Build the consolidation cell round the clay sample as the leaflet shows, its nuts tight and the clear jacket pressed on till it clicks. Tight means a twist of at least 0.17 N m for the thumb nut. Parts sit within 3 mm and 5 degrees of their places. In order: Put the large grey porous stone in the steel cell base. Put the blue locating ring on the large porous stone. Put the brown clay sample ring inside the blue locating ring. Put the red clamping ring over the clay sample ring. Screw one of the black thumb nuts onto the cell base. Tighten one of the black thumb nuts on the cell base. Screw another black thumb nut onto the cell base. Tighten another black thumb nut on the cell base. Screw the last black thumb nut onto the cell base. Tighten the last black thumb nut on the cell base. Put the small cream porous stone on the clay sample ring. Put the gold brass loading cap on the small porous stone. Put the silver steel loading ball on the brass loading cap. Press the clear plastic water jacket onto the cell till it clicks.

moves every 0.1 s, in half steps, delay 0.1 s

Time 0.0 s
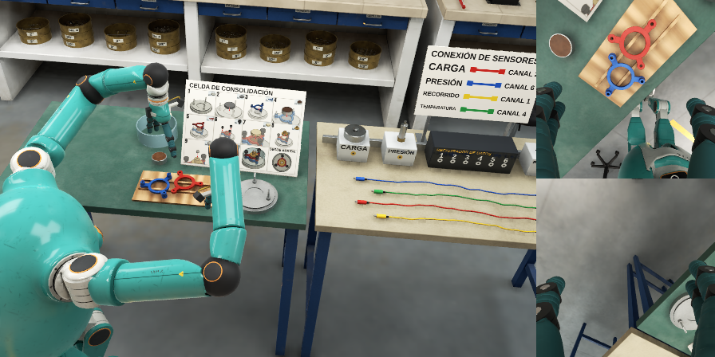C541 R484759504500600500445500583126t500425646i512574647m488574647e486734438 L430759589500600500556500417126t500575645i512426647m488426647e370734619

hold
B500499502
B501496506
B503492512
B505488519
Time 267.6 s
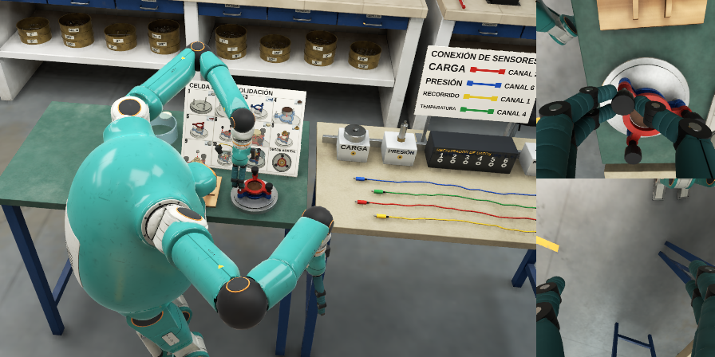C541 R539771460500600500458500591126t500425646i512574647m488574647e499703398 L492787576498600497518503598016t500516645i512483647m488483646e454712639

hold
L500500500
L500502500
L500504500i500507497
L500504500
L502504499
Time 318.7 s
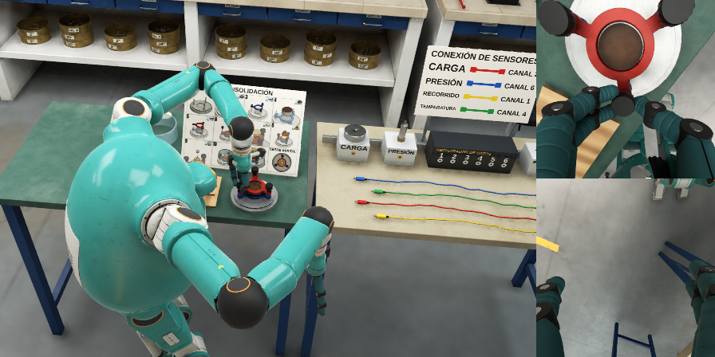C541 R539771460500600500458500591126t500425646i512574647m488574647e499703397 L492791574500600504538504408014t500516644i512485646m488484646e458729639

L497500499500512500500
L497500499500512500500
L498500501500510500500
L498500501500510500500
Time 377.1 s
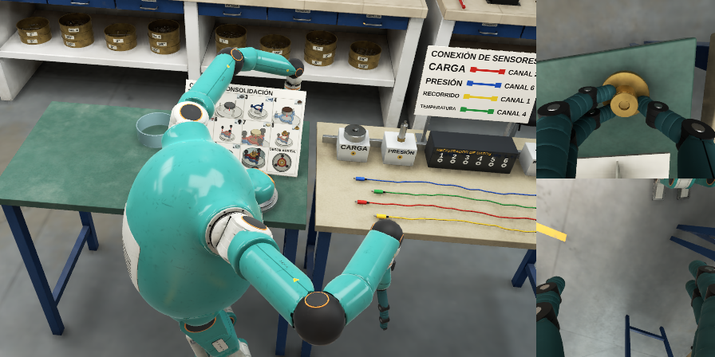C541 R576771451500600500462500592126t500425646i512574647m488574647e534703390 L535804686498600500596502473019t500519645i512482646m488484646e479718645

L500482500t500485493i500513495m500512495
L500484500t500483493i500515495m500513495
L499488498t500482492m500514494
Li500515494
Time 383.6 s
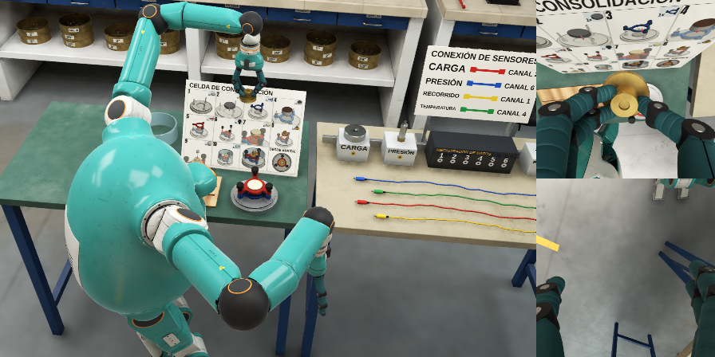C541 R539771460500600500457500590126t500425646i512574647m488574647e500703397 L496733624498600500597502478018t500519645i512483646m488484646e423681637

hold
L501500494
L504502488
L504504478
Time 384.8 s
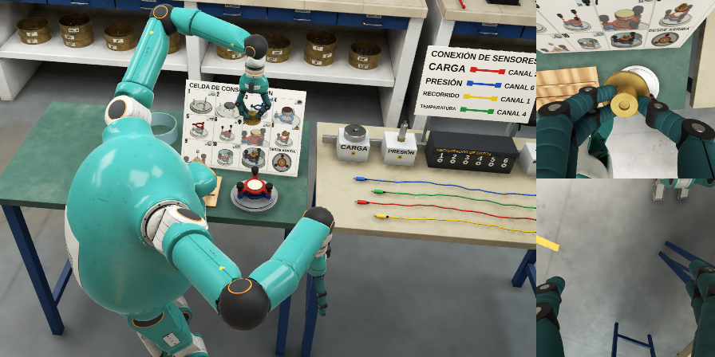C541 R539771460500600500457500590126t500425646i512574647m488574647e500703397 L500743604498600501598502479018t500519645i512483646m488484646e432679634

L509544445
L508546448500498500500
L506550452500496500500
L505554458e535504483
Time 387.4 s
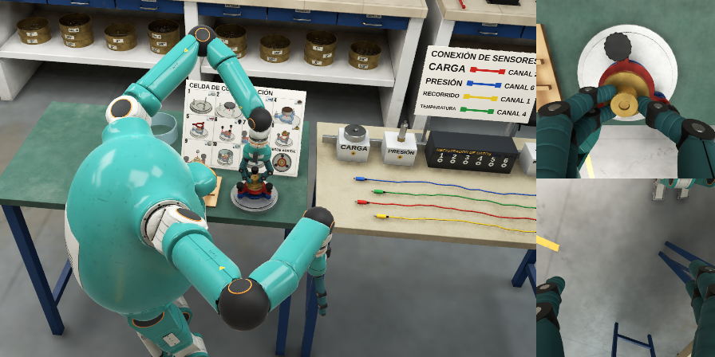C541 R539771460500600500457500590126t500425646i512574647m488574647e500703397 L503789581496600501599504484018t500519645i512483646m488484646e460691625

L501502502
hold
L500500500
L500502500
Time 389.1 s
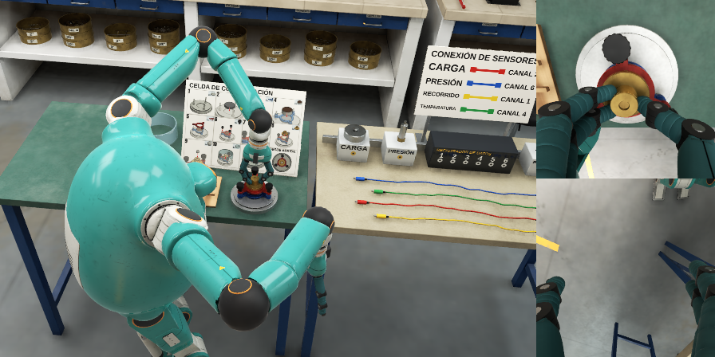C541 R539771460500600500457500590126t500425646i512574647m488574647e500703397 L504790582496600501599504484018t500519645i512483646m488484646e460691625

Lt500499500i500501500m500501500
Lt500502500i500498500m500498500
Lt500502500i500497500m500497500
Lt500503500i500496500m500496500
Lt500506500i500494500m500491500
Lt500507500
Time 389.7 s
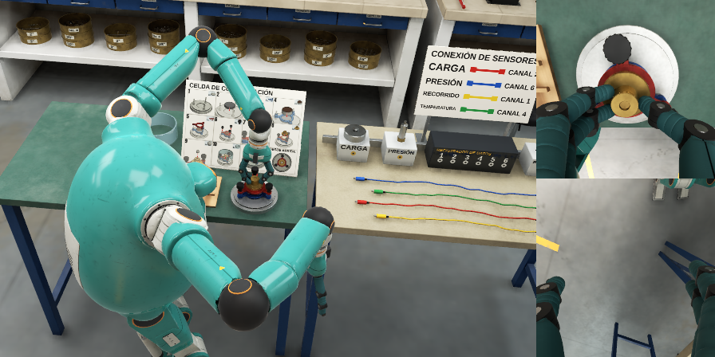C541 R539771460500600500457500590126t500425646i512574647m488574647e500703397 L504790582496600501599504484024t500522645i512480646m488482647e460691625

Lt500504500m500494500
Lm500498500
Li500499500
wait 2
L502494499t500498500i500501500m500502500
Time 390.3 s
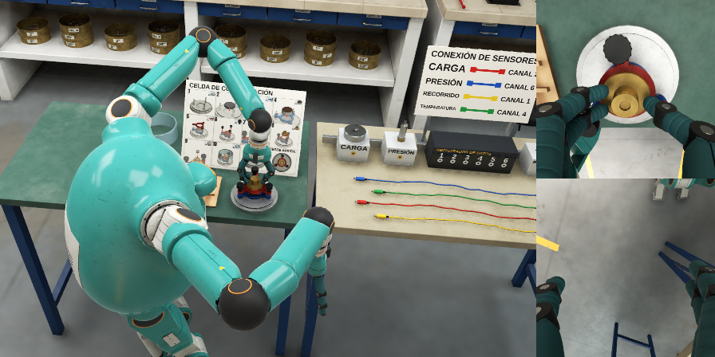C541 R539771460500600500457500590126t500425646i512574647m488574647e500703397 L503790582496600501599504484036t500527645i512474647m488474647e460691625

L502484499t500492498i500506498m500506498
L502472499t500498500i500502500m500502500
L502464499t500491497i500507498m500507498
L500452500t500501501i500500501m500500501
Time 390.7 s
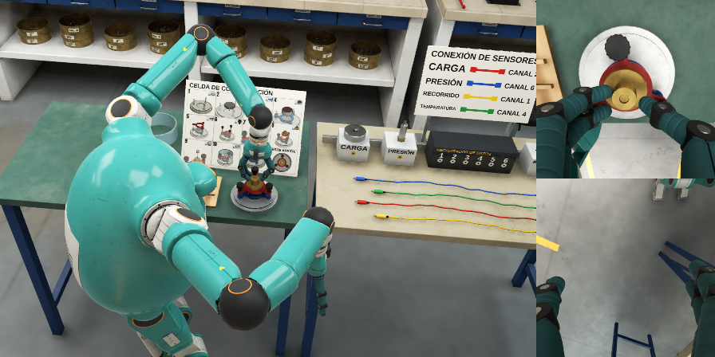C541 R539771460500600500457500590126t500425646i512574647m488574647e500703397 L504786582496600501599504484028t500523645i512478646m488478646e459690625

L499440503t500495499i500503499m500504499
L498426508t500504502i500498501m500498501
L497418514
L496416522e457466505
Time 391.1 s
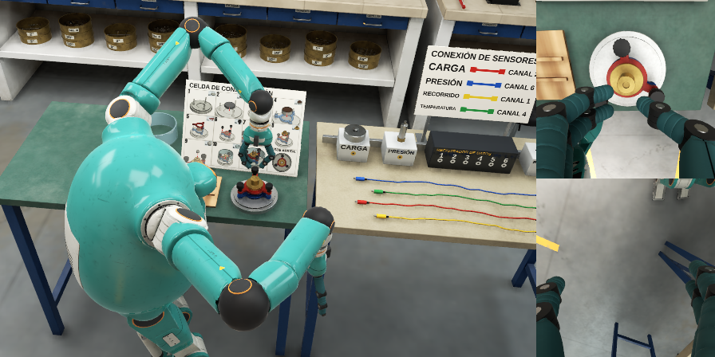C541 R539771460500600500457500590126t500425646i512574647m488574647e500703397 L504771583497600501599504484025t500521645i512479646m488480646e454685626

L493418529
L492422537
L492430545500502500500
L488438552
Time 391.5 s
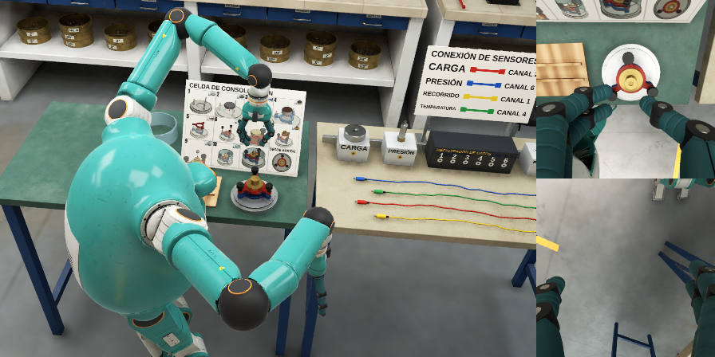C541 R539771460500600500457500590126t500425646i512574647m488574647e500703397 L502754590497600501599503484029t500524646i512478646m488478646e444679628

L485444559
L484450565
L484456569500502500500
L483460575e459502514
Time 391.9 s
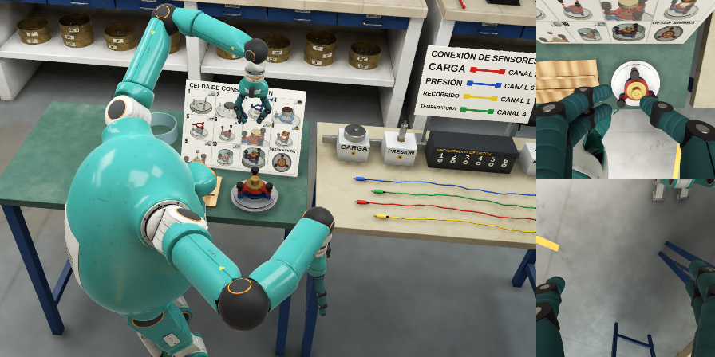C541 R539771460500600500457500590126t500425646i512574647m488574647e500703397 L499742603497600500599503483029t500524646i512478646m488478646e433678633

L484464579
L485468581500502500500
L486476582
L486478582502502499500
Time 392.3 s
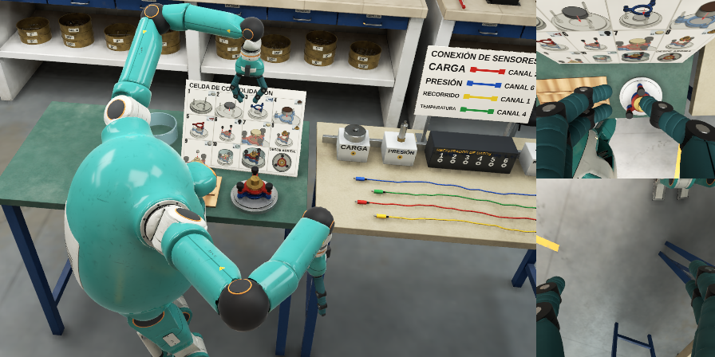C541 R539771460500600500457500590126t500425646i512574647m488574647e500703397 L495734620497600500598503482029t500524646i512478646m488478646e425680636

L486480582
L486482582
L486484582501502502500e491504504
L487490584
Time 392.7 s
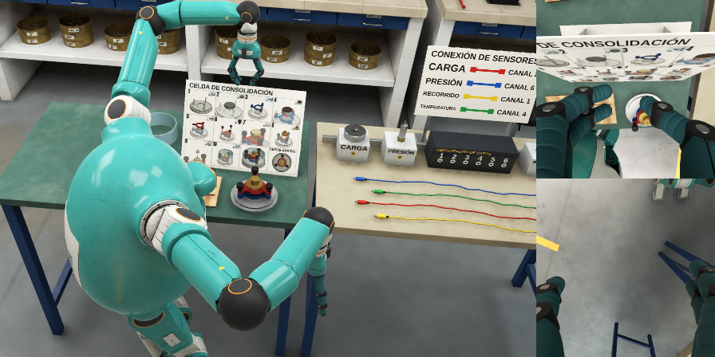C541 R539771460500600500457500590126t500425646i512574647m488574647e500703397 L492730639498600500598502481029t500524646i512478646m488478646e420683639

L487494587502502499500
L486502585
L486508585502502499500
L487514584
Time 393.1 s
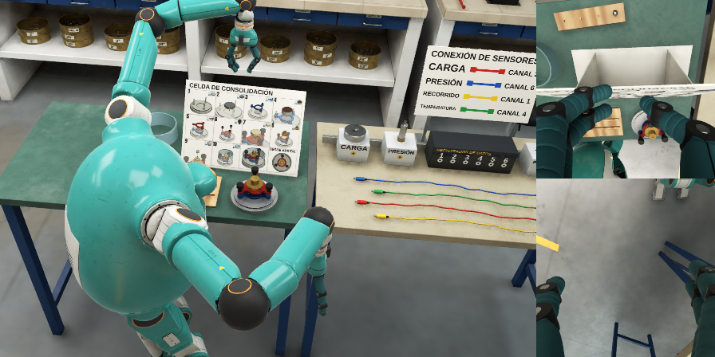C541 R539771460500600500457500590126t500425646i512574647m488574647e500703397 L489729657498600500598502479029t500524646i512478646m488478646e419685640

L489520583500502500500
L491530579e519512504
L493538575
L496550561502502499500
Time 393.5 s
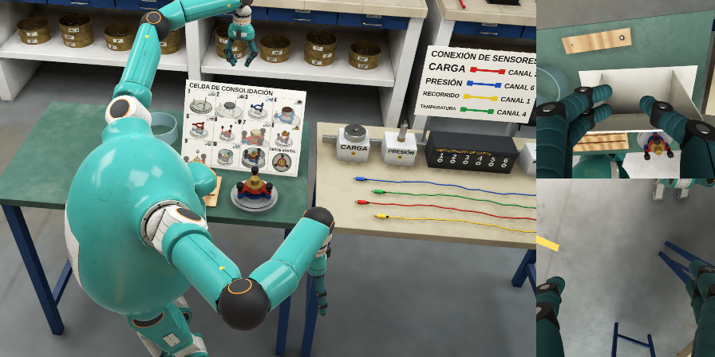C541 R539771460500600500457500590126t500425646i512574647m488574647e500703397 L487735675498600499598502478029t500524646i512478646m488478646e422689642

L497568548
L499576537
L500580532
L500582522
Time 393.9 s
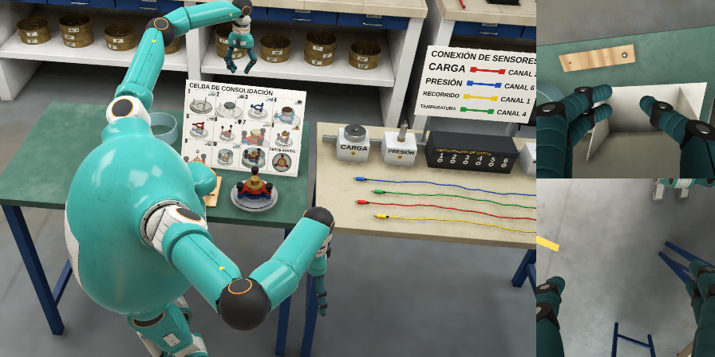C541 R539771460500600500457500590126t500425646i512574647m488574647e500703397 L486750685498600500597502477029t500524646i512478646m488478646e425695644

L500584514
L502584511
L501586509
L501586504e506524505
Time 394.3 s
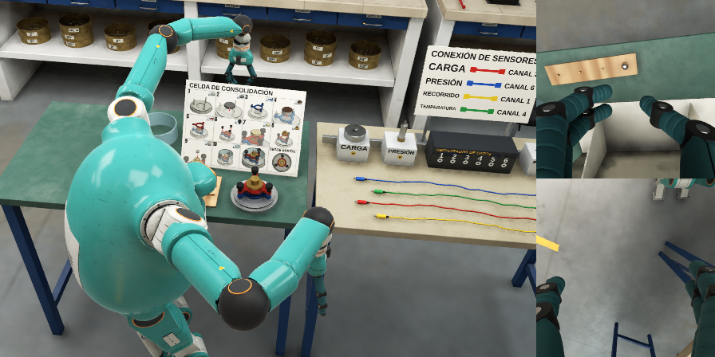C541 R539771460500600500457500590126t500425646i512574647m488574647e500703397 L487768689498600500597502477029t500524646i512478646m488478646e426702646

L501584502
L500576500
L498566501
L498552501
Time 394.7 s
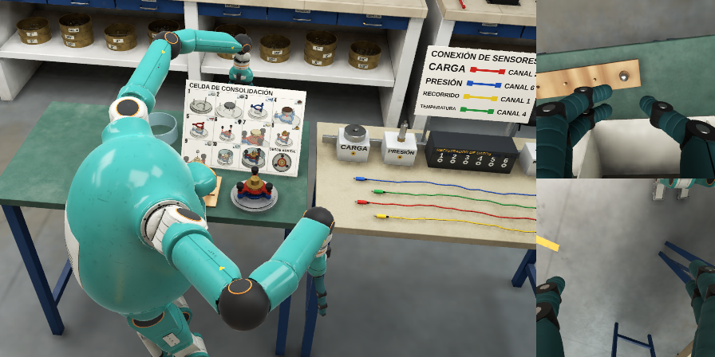C541 R539771460500600500457500590126t500425646i512574647m488574647e500703397 L487786689498600500597502477029t500524646i512478646m488478646e428708648

L498542501
L498530501
L498520501
L500510500
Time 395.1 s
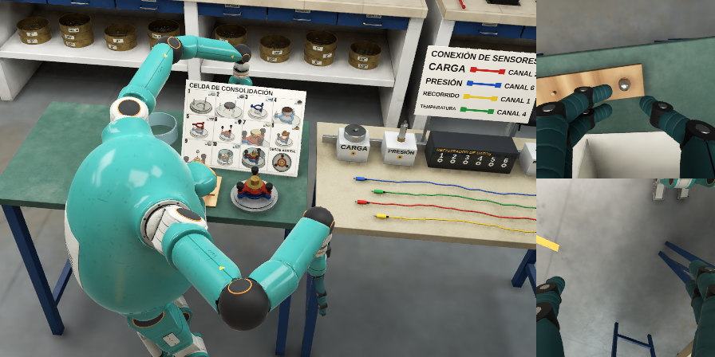C541 R539771460500600500457500590126t500425646i512574647m488574647e500703397 L486794689498600500597502477029t500524646i512478646m488478646e429712648

hold
L500500500
hold
L500502500t500497500i500502500m500502500
L500510500t500495498i500503499m500503499
L498520501t500497500i500502500m500502500
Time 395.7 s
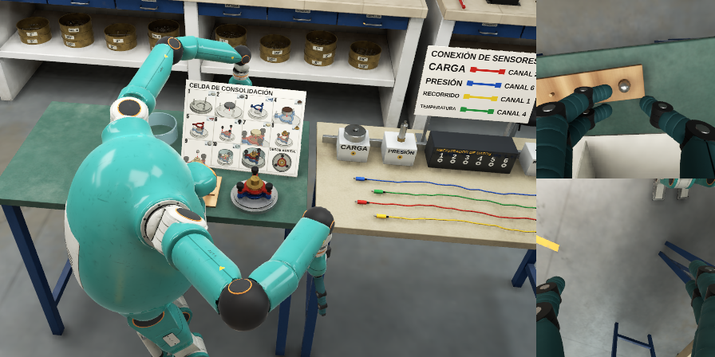C541 R539771460500600500457500590126t500425646i512574647m488574647e500703397 L486795689498600500597502477028t500524646i512478646m488478646e429713648

L498526501t500494498i500504499m500504499
L498526501t500501501i500500501m500500501
L498522501
L501518502
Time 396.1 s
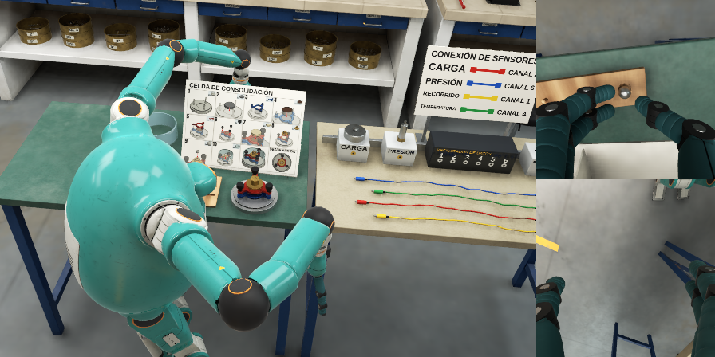C541 R539771460500600500457500590126t500425646i512574647m488574647e500703397 L486800690498600500597502477020t500518644i512481646m488481646e430715649

L501512502
L500508500
L500504500
hold
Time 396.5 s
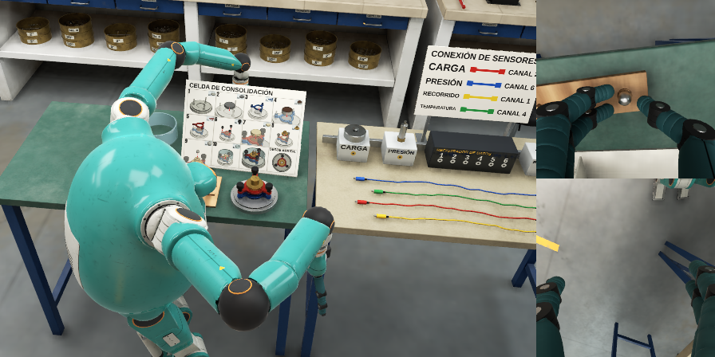C541 R539771460500600500457500590126t500425646i512574647m488574647e500703397 L486803690498600500597502477024t500521646i512480647m488480647e431717649

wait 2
L500502500
L502504499
L502506499
L500506500
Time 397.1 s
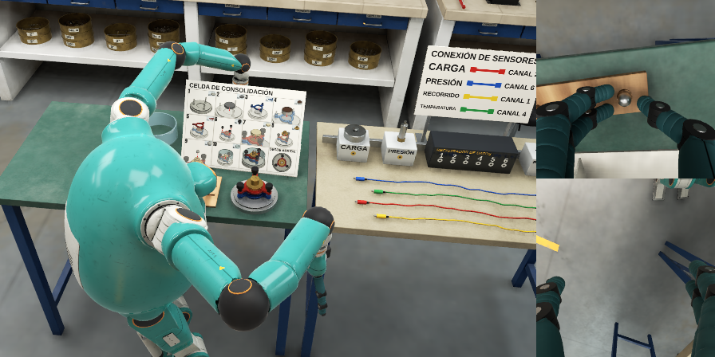C541 R539771460500600500457500590126t500425646i512574647m488574647e500703397 L486804690498600500597502477024t500521646i512480647m488480647e431717649

hold
L499504498
hold
L500504500
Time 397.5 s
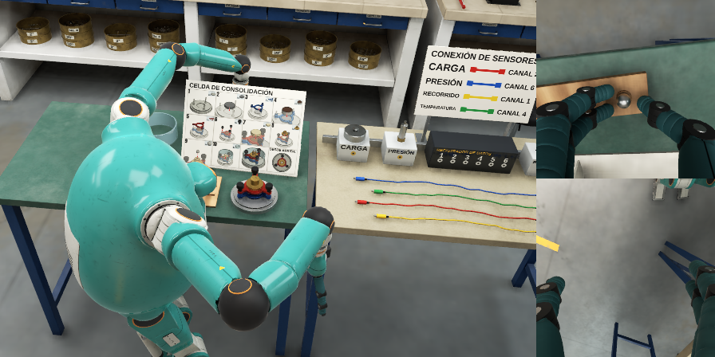C541 R539771460500600500457500590126t500425646i512574647m488574647e500703397 L486805690498600500597502477024t500521646i512480647m488480647e431718649

L500500500
L500498500
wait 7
L500502500
hold
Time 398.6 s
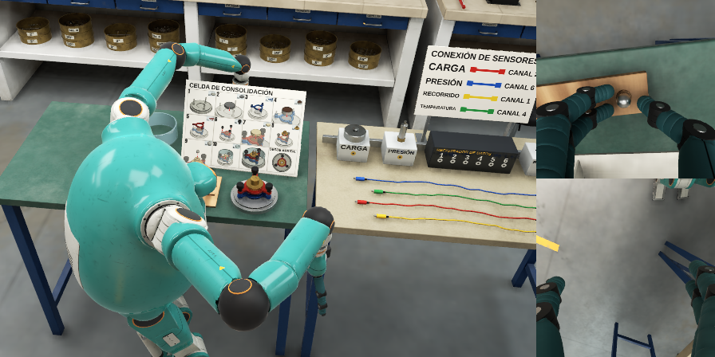C541 R539771460500600500457500590126t500425646i512574647m488574647e500703397 L486805690498600500597502477024t500521646i512480647m488480647e431718649

hold
Lt500498500i500502500m500502500
Lt500495500i500505500m500506500
Li500506500
Lt500495500i500506500m500506500
Lt500495500i500506500m500506500
